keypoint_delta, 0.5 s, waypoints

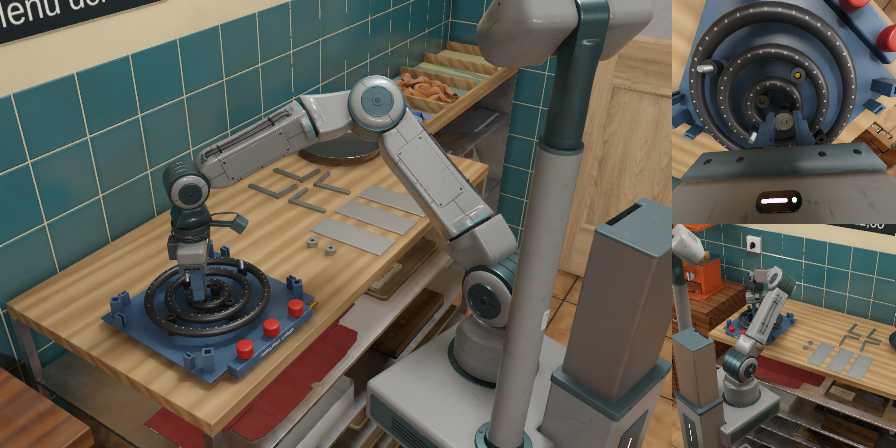R -256 770 1015, 0 100 0, 8 0 -100, 24. Base. Camera 845, 0 53 85, 100 0 0

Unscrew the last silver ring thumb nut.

R500500500493501511506500489 B500500500
